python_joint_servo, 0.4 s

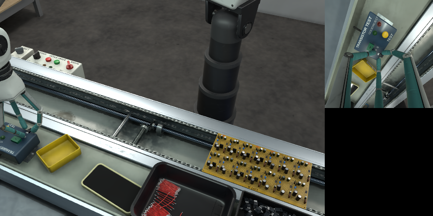R joints 71 39 -89 68 -100 74 8, 606 -226 54, 0 0 -100, -93 -37 0, 21, tips 0 -17 200, 15 9 199, -15 8 199. Torso joints 417. Base. Camera 735 469 730, -49 -51 -71, -72 69 0
arm.servo_j([1.244, 0.687, -1.548, 1.185, -1.751, 1.294, 0.137])
arm.gripper.move(0.021)
arm.move_thumb(0.000, -0.017, 0.200)
arm.move_index(0.015, 0.009, 0.199)
arm.move_middle(-0.015, 0.008, 0.199)
torso.move(0.417)
base.move(0.000, 0.000, 0.000)

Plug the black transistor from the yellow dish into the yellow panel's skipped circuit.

arm.servo_j([1.265, 0.692, -1.568, 1.195, -1.734, 1.295, 0.142])
arm.gripper.move(0.023)
arm.move_thumb(0.000, -0.018, 0.200)
torso.move(0.418)
